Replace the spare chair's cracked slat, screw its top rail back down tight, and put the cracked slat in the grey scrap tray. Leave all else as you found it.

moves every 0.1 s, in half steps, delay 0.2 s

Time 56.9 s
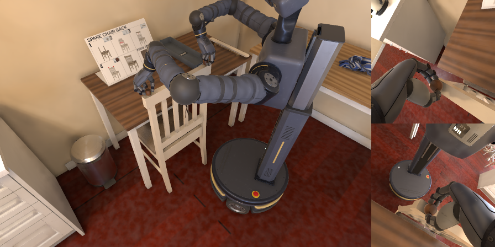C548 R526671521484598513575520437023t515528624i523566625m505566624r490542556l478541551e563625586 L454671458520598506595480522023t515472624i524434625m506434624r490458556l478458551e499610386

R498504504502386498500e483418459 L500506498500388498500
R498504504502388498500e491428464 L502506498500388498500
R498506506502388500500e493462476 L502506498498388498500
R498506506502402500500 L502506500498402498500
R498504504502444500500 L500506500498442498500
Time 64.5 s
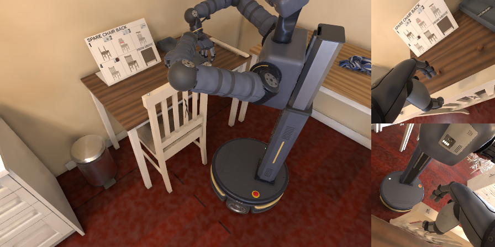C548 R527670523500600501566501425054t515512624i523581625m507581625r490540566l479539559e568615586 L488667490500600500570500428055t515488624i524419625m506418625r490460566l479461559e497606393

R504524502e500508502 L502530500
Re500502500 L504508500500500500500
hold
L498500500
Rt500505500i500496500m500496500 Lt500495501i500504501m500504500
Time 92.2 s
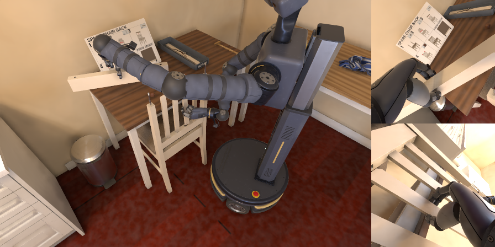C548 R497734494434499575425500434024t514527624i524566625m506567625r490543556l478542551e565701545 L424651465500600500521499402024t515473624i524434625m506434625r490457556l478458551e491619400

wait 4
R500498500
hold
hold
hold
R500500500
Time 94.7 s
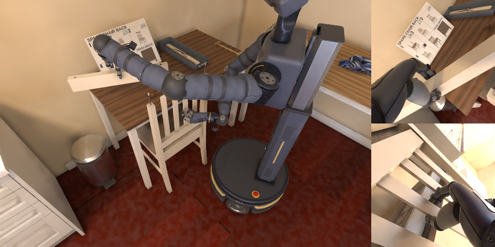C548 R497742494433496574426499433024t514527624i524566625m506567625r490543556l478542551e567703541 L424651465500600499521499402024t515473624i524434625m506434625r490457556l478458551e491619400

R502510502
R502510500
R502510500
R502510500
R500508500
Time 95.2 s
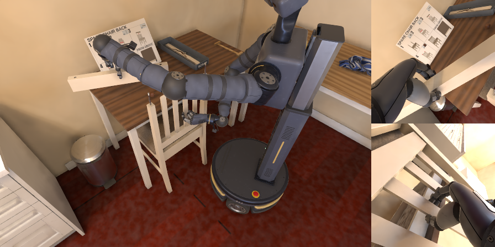C548 R497746494433496574426499433024t514527624i524566625m506567625r490543556l478542551e568704540 L424651465500600499521499402024t515473624i524434625m506434625r490457556l478458551e491619400

R500504500
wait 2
Rt503525492i498487497m499487495
Rt501511497i499495499m500494498
R502498502t500499500i500501500m500501500
R502492500t500498500i500502500m500502500
R500468498496502496500t500498500i500503500m500503500
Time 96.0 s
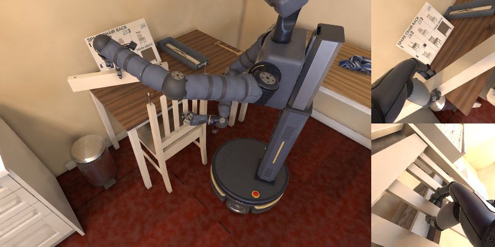C548 R497747494433496574426499433025t514527624i523567625m506567625r490543556l478542551e569705539 L424651465500600500521499402024t515473624i524434625m506434625r490457556l478458551e491619400

R498438498490504490500t500497500i500504500m500504500
R498406502479504481500t500490500i500510500m500509500r500500503l500498503e483470549
R498380506469502473500t501488500i500511500m500511500r500499504l500499503e480460561 Lt502467486
R498366510465502469500r500498507l501498506e480458559
R496362512465500471500l501500504e477458547
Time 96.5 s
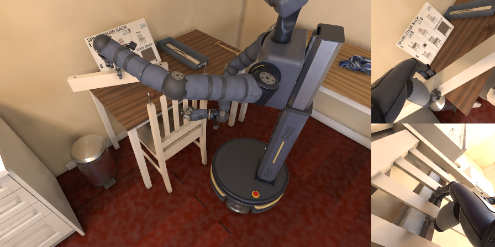C548 R497735494434508575425500434036t514522624i524573625m506573626r490543556l478542551e567701546 L424651465500600500521499402024t515473624i524434625m506434625r490457556l478458551e491619400

R492360510469500475500r500500504l500500503e471456529
R490362506473500479500r500500502l500500502e464456511
R490368504482500485500r500500502e458456499
R492374508488500488500e456454493
R492372514492500490500r500500502l501500501e456448493
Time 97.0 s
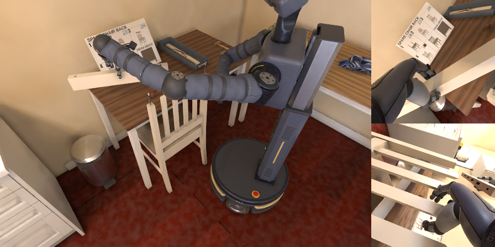C548 R495696497442548566425500434054t515512624i523581625m506581626r490541564l478540558e557687557 L424651465500600500521499402024t513473624i524434625m506434625r490457556l478458551e491619400

R497372522492496488500e458436501 Lt505467486i497518494m500517492
R509386528487482480500l500499501e471418533
R523406531485468470500l500499501e492412566
R533428533483460465500e512434568
R537444531483456463500e520466549
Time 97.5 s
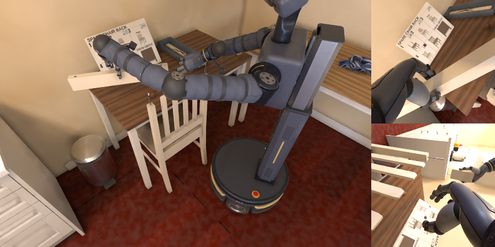C548 R495666501445561557429503429054t515512624i523581625m506581626r490541566l479540559e549673559 L424651465500600500521500402024t513473624i523434625m506434625r490457556l478458551e491619400

R537454531483454461500e519478537
R535456529483456461500e521464543 L506496500
R531458527483460465500e517464535 L538498511500492500500
R529464525485464468500e515466530 L575502522500482500500
R531468525487462468500e513464526 L599502527500478500500
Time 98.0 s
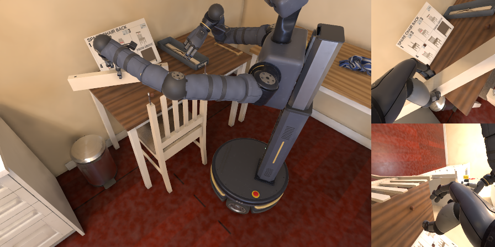C548 R504651508453585525466509406054t515512624i523581625m506581626r490541566l478539560e553660573 L424651466500600500522499402024t514473624i523434625m507434625r490457556l478458551e491619399

R535466525489458466500e513456526 L611498529500476500500
R537472525493452468500e509456518 L617498534500474500500
R537482525497448470500e508452516 L615500538500474500500
R537492525503446474500e511444518 L615502536500474500500t506467486
R537498527505444478500e510442516 L617506530500472498500
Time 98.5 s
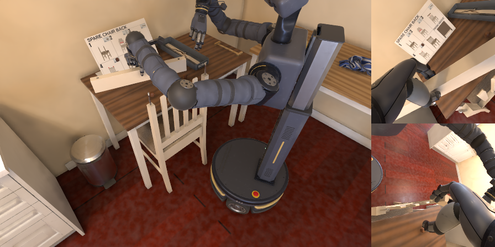C548 R515641514478598500512503401054t515512624i523581625m506581626r490541566l478539560e556646580 L453653474500600499543499410024t514473624i523434625m507434625r490457556l478458551e499613382

R537500527507444480500e504446506 L613506527502474498500
R539500527507444480500e506446504 L605504531502476498500
R533512519506454484500e510456506 L593506535500482498500
R518534511504476492500e512484510 L571508540498490498500
R506550504e514504514 L545502535
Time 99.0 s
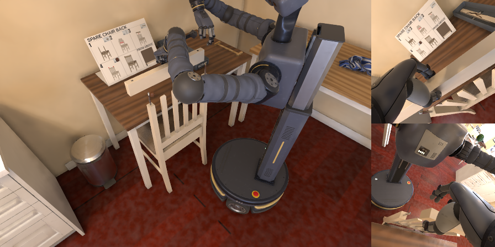C548 R525641521497600499557501418054t515512624i523581625m506581626r490541566l478539560e558634583 L480655482500600500562500421024t516473624i522434625m507434625r490457556l478458551e502606382

R502558502e514520514 L521502517
R502552500e510524510 Lt502467487i499518494m499516493
R502536498 L500496498
R502520498
hold
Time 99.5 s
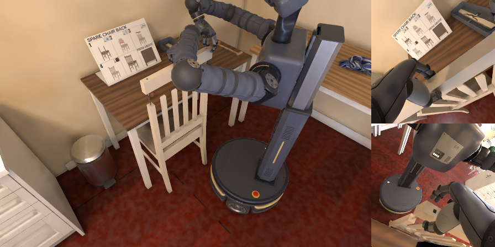C548 R528653523500600501566500425054t515512624i523581625m506581626r490541566l478539560e562635586 L491657489501600499565499424024t516473624i523434626m507434625r490457556l478458551e501602389

hold
hold
hold
hold
R500500500t500504500i500497500m500496500
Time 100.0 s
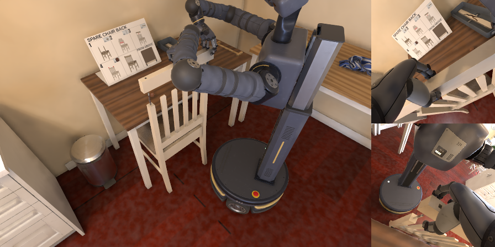C548 R528656522500600501566500425054t515512624i523581625m506581626r490541566l478539560e562636586 L491657489501600499565499424024t515473624i524434625m507434625r490457556l478458551e501602390

Rt500512500i500488500m500488500
R500502500t500512500m500487500
Rt500511500i500488500m500487499
R500502498t500509500i500488500m500494500
Rt500509500i500495500m500502499
Rt500504499i500498499m500496499
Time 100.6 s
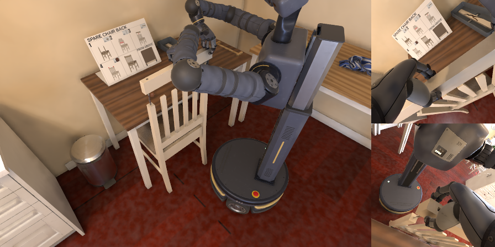C548 R527656523500600501566500425028t515525624i524568626m506568626r490541566l478539560e562637586 L491657489501600499565499424024t516473624i524434626m507434625r490457556l478458551e501602390

Rt501517495i498492497m500489496r500500497l500500498
Rt502528489i497483494m499482493l501500497
Rt503532487i498482494m499482493r500500497
R502500500t503533486i498481493m499481492r500500497l501501497
R502504500500502502500i498481494r500500497 L500500502502502502500
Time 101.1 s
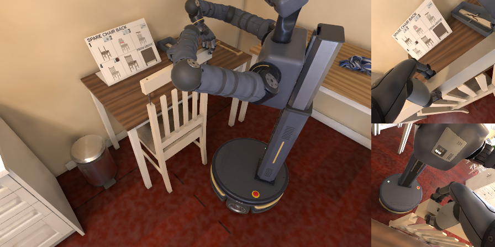C548 R527657522500600501566500425025t515527624i523566625m506567625r490541564l479539558e562637586 L491657489501600499565499424024t516473624i524434626m507434625r490457556l478458551e501602390

R500508498500504502500r500500497l501501498 L498506504502504502500
R500510498r500500497l500500498 L498508504
R500512498502504502500 L498508504502504502500
R500512498m499482493r500501497l500500498 L498506504
R502510498 L500506502
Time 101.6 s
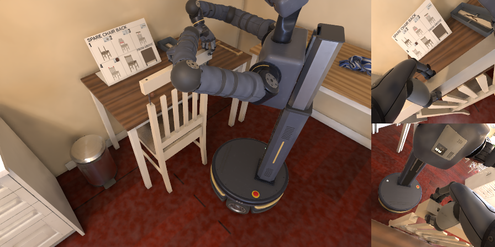C548 R527658522500600501564501424024t515527624i524565626m506566625r490541560l479540554e563638587 L490658489500600500564500423024t516473624i524434626m507434625r490457556l478458551e500603390

R502510500 L502508500500502500500
R500510500r500501498l500501499 L502510500
R500512500 L500508500
R500512500 L500506500
R502510500 L502508500
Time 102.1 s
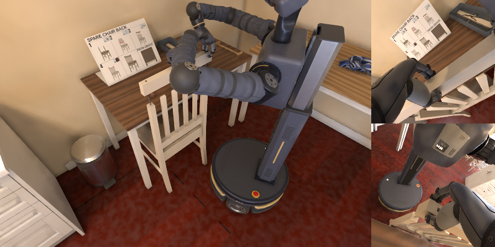C548 R527661522499600502563502423024t515527624i524565626m506566625r490542557l479540552e563639587 L490661490499600501563501422024t516473624i524434626m507434625r490457556l478458551e499604390

R502510500 L502510498
R500512500 L500512498
R500510500 L500514498
R500508500 L500516498
R500496500 L500494498
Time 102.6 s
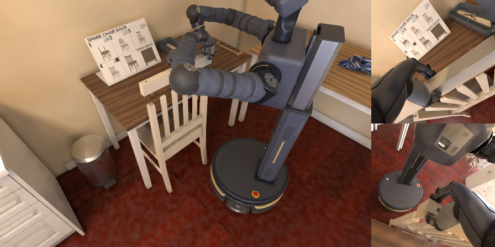C548 R528665522499600501563502423024t515527624i524565626m506566625r490542556l478541551e564641587 L490663490499600501563502422024t516473624i524434626m507435625r490457556l478458551e499605390

hold
R498498500
hold
hold
hold
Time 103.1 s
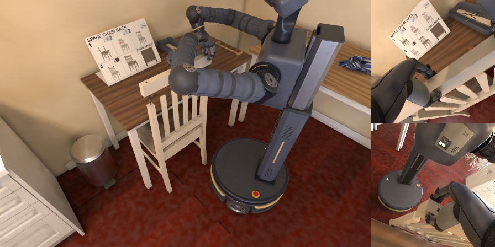C548 R527665522499600501563502423024t515527624i524565626m506566625r490542556l478541551e564642587 L490664490499600501563501422024t516473624i524434626m507435625r490457556l478458551e499606390

R500500502 L500500504t501466486i498517494
R502502502502502502500 L500502504
R502502498 L500500500
R502502494500500500500 L500498496
R498500494 L498498498
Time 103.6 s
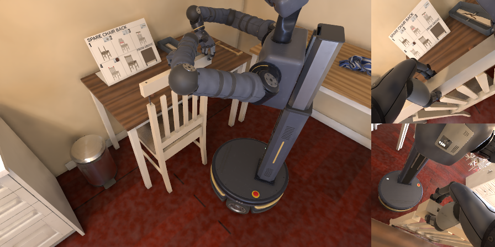C548 R528665522498600502563503422024t515526624i524565626m506566625r490542556l478541551e564641588 L490664490499600501563501422024t516473624i524434625m507435625r490457556l478458551e498606390

R496500498 L496496502
R502500500 L500496502
R506500498 L504496502
hold
R500500500 L498496502
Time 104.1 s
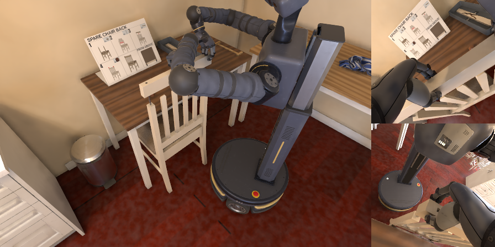C548 R528665522498600502563502422024t515526624i524565626m506565625r490542556l478541551e564642587 L490664490499600501563501422024t516473624i524434625m507435625r490457556l478458551e498606390

hold
hold
hold
R500506500 L500500502
R502510500 L500504502
R502514500 L500508502
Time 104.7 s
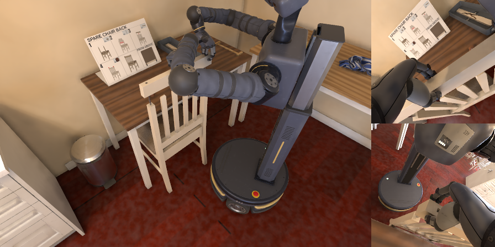C548 R528666522498600502563502422024t515526624i524564625m506565625r490542556l478541551e564642588 L490665490499600501563501422024t516473624i524434625m507435625r490457556l478458551e498606390

R500496500 L500494502
hold
hold
hold
L500496502
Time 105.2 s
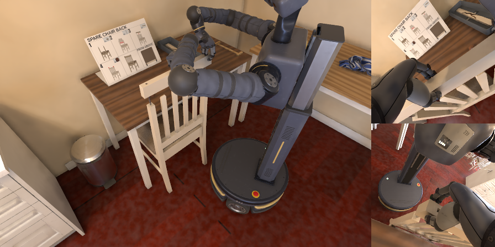C548 R528666522498600502563502422024t515526624i524564625m506565625r490542556l478541551e564642587 L490665490499600501563501422024t516473624i524434625m507435625r490457556l478458551e498606390

hold
R500502500 L500496502
R500504504 L500498504
hold
R500504500 L500498500
R500502496 L498498496
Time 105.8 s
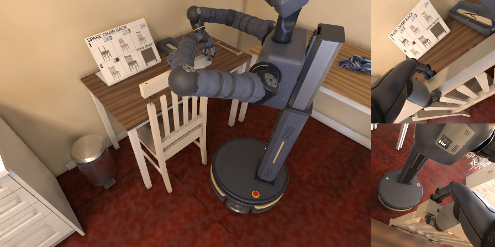C548 R528666522498600502563502422024t515526624i524564625m506565625r490542556l478541551e564642588 L490665490499600501563501422024t516473624i524434625m507435625r490457556l478458551e498607390

R498500498 L496498498
R498500500 L498498502
R502502502 L502498502
R506502502 L506498502t500466486m499515494
R504500500 L504498502
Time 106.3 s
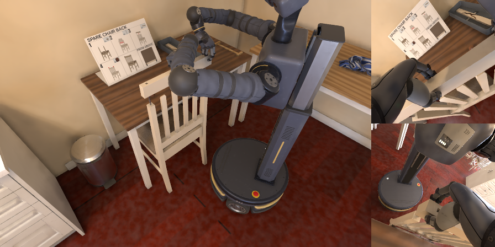C548 R528666522498600502563502422024t515526624i524564625m506565625r490542556l478541551e564643588 L490665490499600501563501422024t516473624i524434625m507435625r490457556l478458551e498607390

R500498500 L500498502
hold
R498500500
hold
R500500500
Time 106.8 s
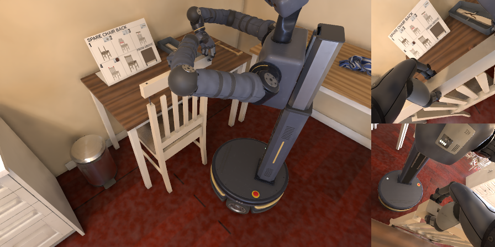C548 R528666522498600502563502422024t515526624i524564625m506565625r490542556l478541551e564643588 L490665490499600501563501422024t515473624i524434625m507435625r490457556l478458551e498607390

hold
R500506500 L500502502
R502510500t504535486i497482493m500484493r499501500l500501499 L500508502
R502510500 L500510502
R500510500 L500510502
R500510500 L500512500
